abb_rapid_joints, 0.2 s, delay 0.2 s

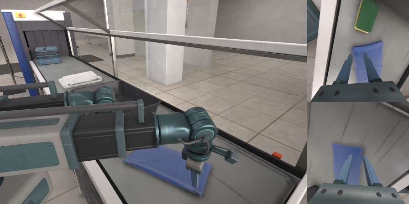R joints 73 72 45 13 -80 -142, 265 -691 85, 26 -11 -96, -89 36 -28, 34. L joints -65 93 133 -11 -78 -46, 376 -425 86, 26 -11 -96, 89 -36 28, 34. Torso joints 575. Camera -139 -611 529, 90 13 -42, 13 -99 -1
T_ROB_R: MoveAbsJ [72.7,72.2,45.3,12.7,-79.7,-141.7], vmax, fine, tool0;
T_ROB_R: g_MoveTo 34.3;
T_ROB_L: MoveAbsJ [-65.0,93.2,132.6,-11.0,-77.8,-46.2], vmax, fine, tool0;
T_ROB_L: g_MoveTo 34.4;
Set_torso [575.5];

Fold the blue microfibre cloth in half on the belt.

T_ROB_R: MoveAbsJ [72.5,70.1,43.1,12.8,-79.6,-138.2], vmax, fine, tool0;
T_ROB_R: g_MoveTo 52.3;
T_ROB_L: MoveAbsJ [-65.1,96.7,135.9,-11.1,-77.7,-49.7], vmax, fine, tool0;
T_ROB_L: g_MoveTo 52.4;
